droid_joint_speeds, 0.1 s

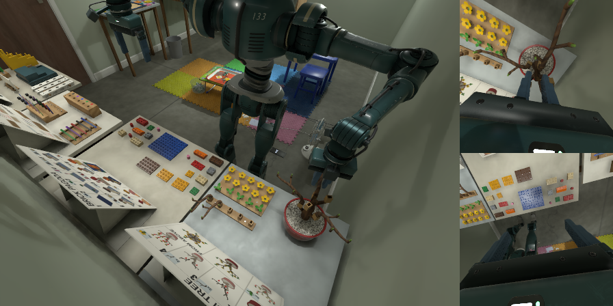R joints -24 138 32 108 -49 77 -143, 407 -266 455, 0 0 -100, 0 -100 0, 110. L joints 93 82 -104 100 89 -79 -148, 399 462 242, 0 0 -100, -25 97 -1, 20. Torso joints 492. Base. Camera 839 421 779, -54 -36 -76, -56 83 1

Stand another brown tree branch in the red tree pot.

[0.00, 0.00, 0.00, 0.00, 0.00, 0.00, 0.00, 0.00, 0.06, -0.43, 0.17, 0.09, 0.04, -0.23, 1.75, 0.81, 0.000, 0.000, 0.000, 0.00]
